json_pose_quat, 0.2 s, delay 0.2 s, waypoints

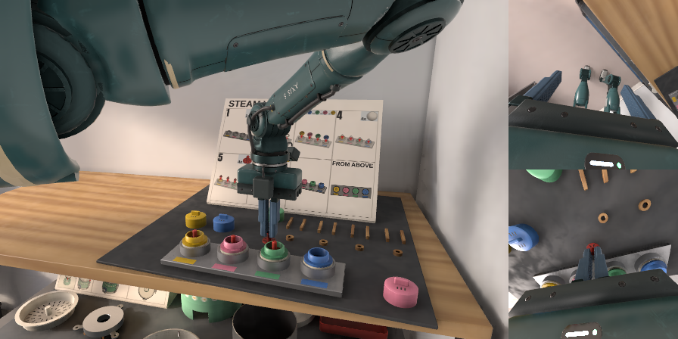R 305 -496 865, 0 1 -100, -61 -79 -1, 7. L 398 124 1057, 0 0 -100, 0 -100 0, 110. Base. Camera -245 -308 1141, 93 -27 -26, -28 -96 -1
{"right": {"position": [0.305, -0.496, 0.865], "rotation": [0.004, -0.946, 0.324, 0.000], "gripper": 0.007}, "left": {"position": [0.398, 0.124, 1.057], "rotation": [0.000, 1.000, 0.000, 0.000], "gripper": 0.110}, "base": [0.000, 0.000, 0.000]}

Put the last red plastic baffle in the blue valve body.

{"right": {"position": [0.245, -0.521, 0.906], "rotation": [0.000, -0.947, 0.323, -0.003], "gripper": 0.004}}
